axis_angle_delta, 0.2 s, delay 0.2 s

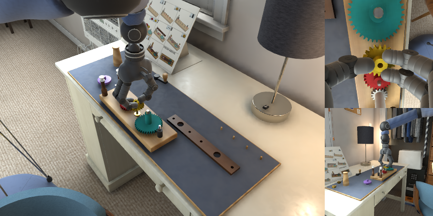R 642 -263 89, -6 -3 -100, -99 -10 6, 9, tips 0 -18 158, 15 14 160, -15 14 160. Base. Camera 402 -949 701, 33 67 -66, 89 -45 -1

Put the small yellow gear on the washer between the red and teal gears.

position: 0.0 -0.1 -1.1; gripper: 0.0; thumb: 0.0 0.3 -0.1; index: 0.0 -0.3 -0.2; middle: 0.0 -0.4 -0.2
base: 0.0 0.0 0.0
